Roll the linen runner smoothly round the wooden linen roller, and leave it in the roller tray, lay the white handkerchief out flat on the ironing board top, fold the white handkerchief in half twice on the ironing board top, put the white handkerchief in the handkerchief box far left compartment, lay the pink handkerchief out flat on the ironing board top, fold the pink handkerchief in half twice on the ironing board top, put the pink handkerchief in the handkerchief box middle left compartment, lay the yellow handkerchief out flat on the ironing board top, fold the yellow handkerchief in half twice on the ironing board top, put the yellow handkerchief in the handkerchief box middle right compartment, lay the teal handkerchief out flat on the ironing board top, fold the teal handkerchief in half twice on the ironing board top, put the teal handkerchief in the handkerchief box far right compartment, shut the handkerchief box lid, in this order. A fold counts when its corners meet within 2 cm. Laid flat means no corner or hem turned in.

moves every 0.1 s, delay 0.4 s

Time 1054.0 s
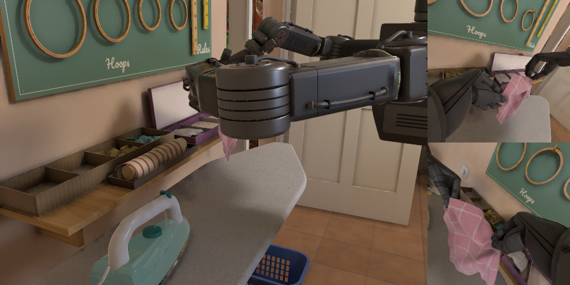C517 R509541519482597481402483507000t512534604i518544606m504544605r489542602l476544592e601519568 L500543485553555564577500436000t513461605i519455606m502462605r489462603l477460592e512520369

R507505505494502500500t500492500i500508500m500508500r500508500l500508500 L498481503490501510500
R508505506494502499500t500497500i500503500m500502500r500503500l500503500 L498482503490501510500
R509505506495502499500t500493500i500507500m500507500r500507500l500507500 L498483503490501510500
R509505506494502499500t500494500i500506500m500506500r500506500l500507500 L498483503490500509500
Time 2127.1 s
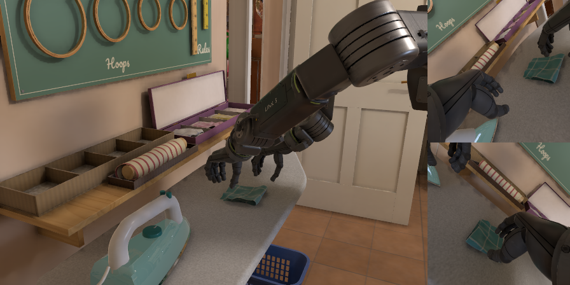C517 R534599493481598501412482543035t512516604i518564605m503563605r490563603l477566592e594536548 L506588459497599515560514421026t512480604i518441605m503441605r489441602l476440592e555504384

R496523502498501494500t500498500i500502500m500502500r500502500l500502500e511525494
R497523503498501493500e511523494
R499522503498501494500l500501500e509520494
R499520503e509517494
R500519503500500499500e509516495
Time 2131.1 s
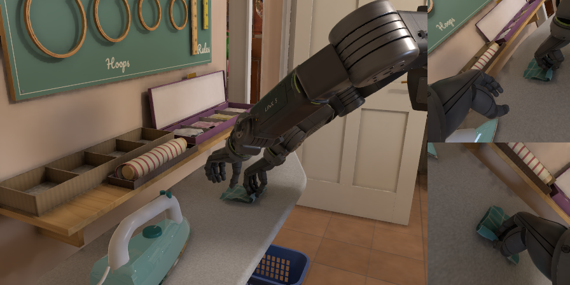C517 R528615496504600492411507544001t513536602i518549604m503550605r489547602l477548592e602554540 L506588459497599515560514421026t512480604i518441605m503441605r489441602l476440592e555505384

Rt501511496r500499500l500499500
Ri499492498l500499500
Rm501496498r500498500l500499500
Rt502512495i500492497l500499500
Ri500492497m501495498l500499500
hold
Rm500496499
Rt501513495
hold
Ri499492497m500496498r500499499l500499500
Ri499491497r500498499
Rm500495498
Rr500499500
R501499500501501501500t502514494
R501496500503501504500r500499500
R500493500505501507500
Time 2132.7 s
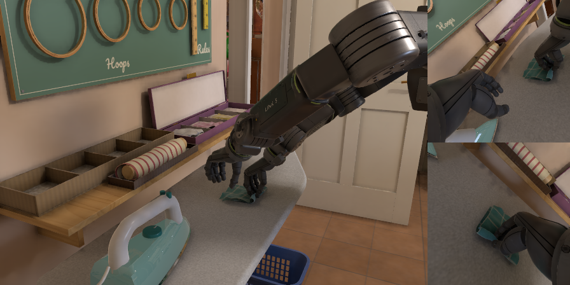C517 R528615496504600492411507544000t513535603i517548605m504548605r489544602l477545592e602554540 L506588459497599515560514421026t512480604i518441605m503441605r489441602l476440592e555505384

R499490501506501510500
R499489501507500511500
R498488502507500512500
R498487502507501511500
R497486503507501510500e497495503
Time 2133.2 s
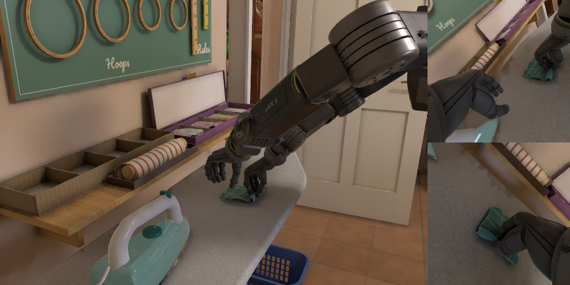C517 R528614496501600494411504545000t513535603i517548605m503547605r489543602l477545592e602554540 L506588459497599515560514421026t512480604i518441605m503441605r489441602l476440592e555505384

R496486504506501509500e497496503
R494485505506500509500e500499502
R493484506506500509500e502503500
R493483506506500508500
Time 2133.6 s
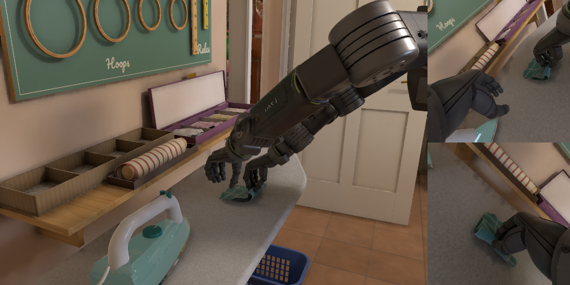C517 R527611497489599501411490545000t513535603i517548605m503547605r489543602l477545592e603554541 L506588459497599515560514421026t512480604i518441605m503441605r489441602l476440592e555505384

R493483506506500508500
R493483506506500508500
R493483507506500508500e501501501
R493482507504500507500e503503501
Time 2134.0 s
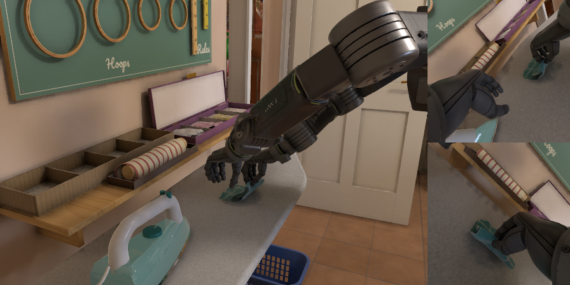C517 R524606498480598508413479545000t513535603i517548605m503548605r489543602l477545592e602553542 L506588459497599515560514421026t512480604i518441605m503441605r489441602l476440592e555505384

R494482507503500506500
R495481507502500505500
R495480506502500504500e504504502
R495479507502500504500e509512498
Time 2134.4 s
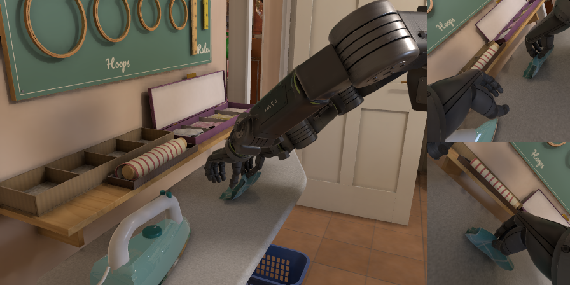C517 R521600500472595514415469543000t513535603i517548605m503548605r489543602l477545592e602553542 L506588459497599515560514421026t512480604i518441605m503441605r489441602l476440592e555505384

R496478507502500504500e512516495
R497478508502500504500e511515496
R497480508502501504500e508510497
R498486506e505506498
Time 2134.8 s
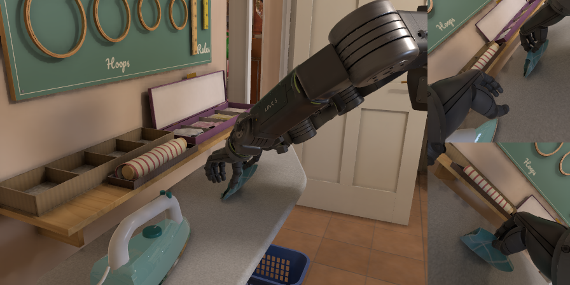C517 R519594502467593516417463542000t513535603i517548605m503548605r489543602l477545592e603553543 L506588459497599515560514421026t512480604i518441605m503441605r489441602l476440592e555504384

hold
hold
hold
hold
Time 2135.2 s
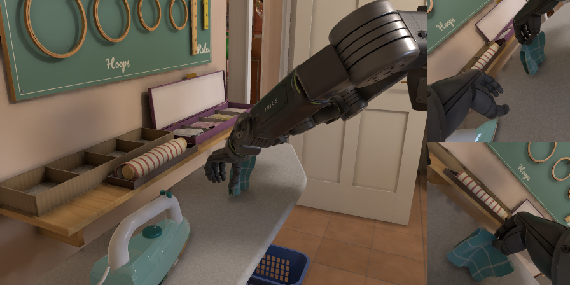C517 R517587504464591518418459541000t513535603i517548605m503548605r489543602l477545592e606557542 L506588459497599515560514421026t512480604i518441605m503441605r489441602l476440592e555505384

hold
hold
hold
hold
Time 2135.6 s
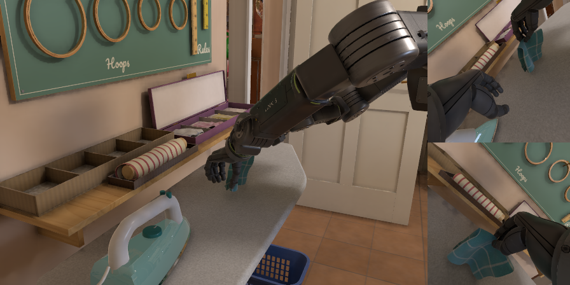C517 R517586505462591519419458541000t513535603i517548605m503548605r489543602l477545592e606558541 L506588459497599515560514421026t512480604i518441605m503441605r489441602l476440592e555505384

hold
hold
hold
hold
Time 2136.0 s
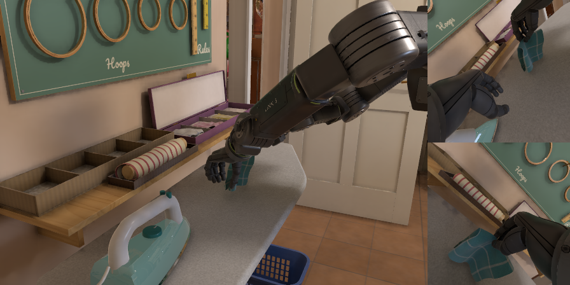C517 R517586505462591519419458541000t513535603i517548605m503548605r489543602l477545592e606558541 L506588459497599515560514421026t512480604i518441605m503441605r489441602l476440592e555505384

hold
hold
hold
hold
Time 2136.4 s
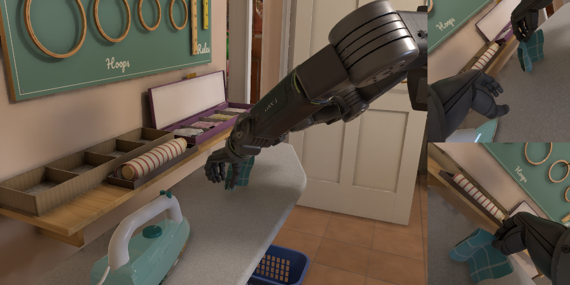C517 R517586505462591519419458541000t513535603i517548605m503548605r489543602l477545592e606558541 L506588459497599515560514421026t512480604i518441605m503441605r489441602l476440592e555505384

hold
hold
hold
R502489510501499502500e505504507
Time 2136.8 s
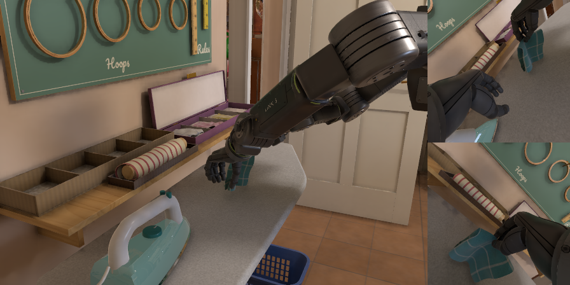C517 R517586505462591519419458541000t513535603i517548605m503548605r489543602l477545592e606558541 L506588459497599515560514421026t512480604i518441605m503441605r489441602l476440592e555505384

R503478519502498503500e509505514
R504469528502497505500e511505522
R505467532502497505500e510501528
R506467534503497506500
R506467534503498506500
R507469534503498506500
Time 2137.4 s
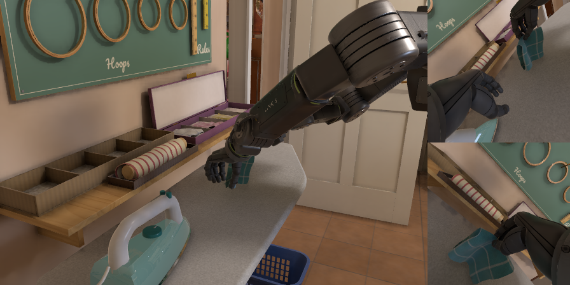C517 R517583507461590519419457540000t513535603i517548605m503548605r489543602l477545592e607559543 L506588459497599515560514421026t512480604i518441605m503441605r489441602l476440592e555505384

R507470534503498505500
R508472535503498505500
R508473535502499505500
R508474536502499505500e512491531
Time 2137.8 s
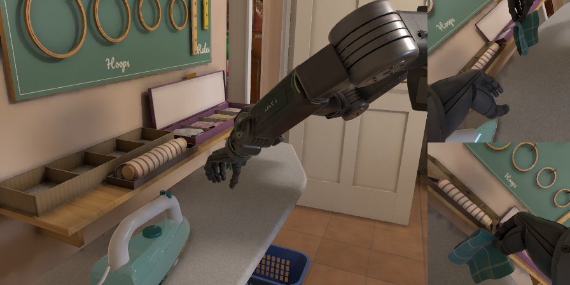C517 R518573517456587520421451537000t513535603i517548605m503548605r489543602l477545592e610559552 L506588459497599515560514421026t512480604i518441605m503441605r489441602l476440592e555505384

R509475536502500506500e513490530
R509476537503500506500
R510477537502500505500
R510478536502500505500
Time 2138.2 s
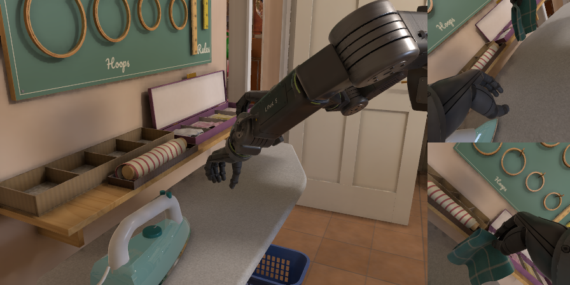C517 R519564527451584522423446534000t513535603i517548605m503548605r489543602l477545592e614557561 L506588459497599515560514421026t512480604i518441605m503441605r489441602l476440592e555505384

R511478536502500505500
R511479536503500505500
R511480537503500506500e519490525
R511481537503500506500e520489525
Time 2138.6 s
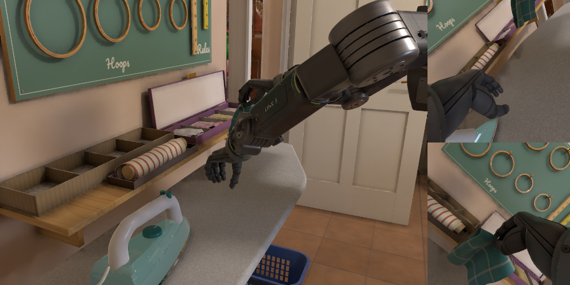C517 R522556538446581523426441532000t513535603i517548605m503548605r489543602l477545592e618554570 L506588459497599515560514421026t512480604i518441605m503441605r489441602l476440592e555505384

R511482537502501506500e521489524
R511484536502501505500
R510486534502500505500
R507491525
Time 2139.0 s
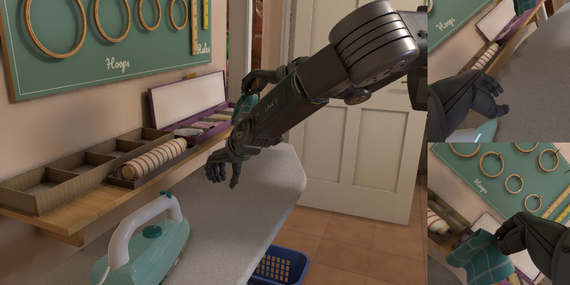C517 R524549549442577525429436530000t513535603i517548605m503548605r489543602l477545592e624552578 L506588459497599515560514421026t512480604i518441605m503441605r489441602l476440592e555505384

hold
hold
hold
hold
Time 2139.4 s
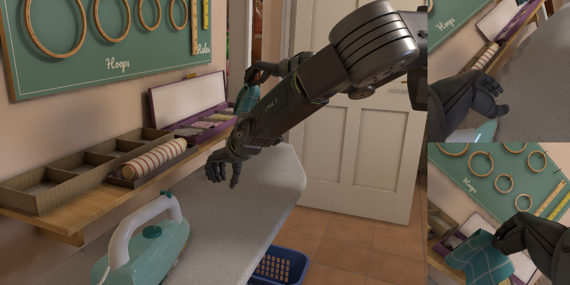C517 R527543561437573527433432529000t513535603i517548605m503548605r489543602l477545592e630549585 L506588459497599515560514421026t512480604i518441605m503441605r489441602l476440592e555505384

R502500500
B502498500
B509491500
B520480500
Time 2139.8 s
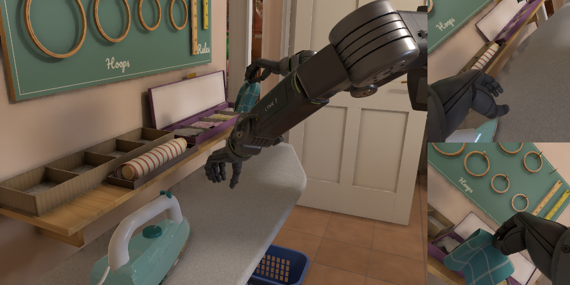C517 R528542564436572527434431528000t513535603i517548605m503548605r489543602l477545592e633548587 L506588459497599515560514421026t512480604i518441605m503441605r489441602l476440592e555505384

B531470500
B537463500
B539461500
B535465500
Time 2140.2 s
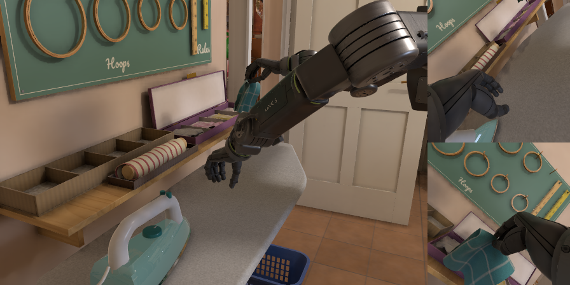C517 R528542565436572528434430528000t513535603i517548605m503548605r489543602l477545592e632548588 L506588460497599516560514421026t512480604i518441605m503441605r489441602l476440592e554505386

B527473500
B516485500
hold
hold
